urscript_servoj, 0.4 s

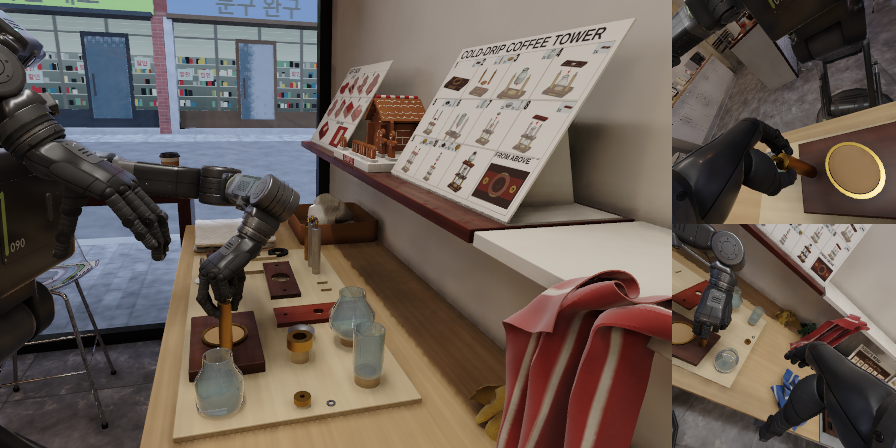R joints 112 70 -64 133 -88 94 -126, 361 -243 1095, 0 1 -100, 99 17 0, 96, tips 15 -12 123, 21 106 124, 4 106 125, -13 107 122, -28 104 102. L joints 88 15 -80 76 117 -90 -81, 433 -14 904, 0 0 -100, 80 60 0, 19, tips 14 -28 125, 24 -61 126, 6 -62 126, -10 -42 56, -22 -42 51. Torso joints 235. Base. Camera 642 -770 1281, 0 96 -27, 100 1 2
servoj([1.9498, 1.2293, -1.1250, 2.3220, -1.5338, 1.6361, -2.2060]) # right
rq_move(0) # right
set_thumb([0.015, -0.012, 0.123]) # right
set_index([0.021, 0.106, 0.124]) # right
set_middle([0.004, 0.106, 0.125]) # right
set_ring([-0.013, 0.107, 0.122]) # right
set_little([-0.028, 0.104, 0.102]) # right
servoj([1.5304, 0.2643, -1.3950, 1.3330, 2.0453, -1.5772, -1.4077]) # left
rq_move(205) # left
set_thumb([0.014, -0.028, 0.125]) # left
set_index([0.024, -0.061, 0.126]) # left
set_middle([0.006, -0.062, 0.126]) # left
set_ring([-0.010, -0.042, 0.056]) # left
set_little([-0.022, -0.042, 0.051]) # left
set_torso([0.235])
set_base([0.000, 0.000, 0.0000])

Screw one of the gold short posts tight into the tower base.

servoj([1.9449, 1.2324, -1.1274, 2.3233, -1.5373, 1.6318, -2.2077]) # right
servoj([1.5745, 0.5035, -1.4935, 1.7139, 1.8182, -1.0489, -0.5492]) # left
rq_move(190) # left
set_thumb([0.015, -0.025, 0.125]) # left
set_index([0.024, -0.065, 0.126]) # left
set_middle([0.006, -0.065, 0.126]) # left
set_ring([-0.011, -0.043, 0.056]) # left
set_little([-0.021, -0.041, 0.051]) # left
set_torso([0.237])
set_base([0.000, 0.000, -0.0004])
